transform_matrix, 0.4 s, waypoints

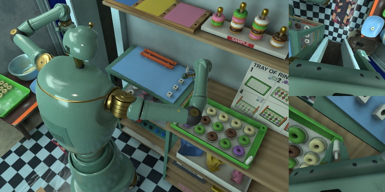R 529 -429 55, 0 0 -100, 73 68 1, 17. L 407 420 169, 0 0 -100, 1 100 0, 110. Base. Camera -355 -700 1105, 51 38 -77, 56 -83 -3
right matrix: -0.684 0.729 0.005 0.529 0.729 0.684 0.005 -0.429 0.000 0.007 -1.000 0.055; gripper: 0.017
left matrix: -1.000 0.007 0.000 0.407 0.007 1.000 -0.002 0.420 0.000 -0.002 -1.000 0.169; gripper: 0.110
base: 0.000 0.000 0.000

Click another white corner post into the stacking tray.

right matrix: -0.685 0.729 0.002 0.528 0.729 0.685 0.000 -0.428 -0.001 0.002 -1.000 0.054; gripper: 0.009
left matrix: -1.000 0.007 0.001 0.407 0.007 1.000 -0.003 0.420 -0.001 -0.003 -1.000 0.169
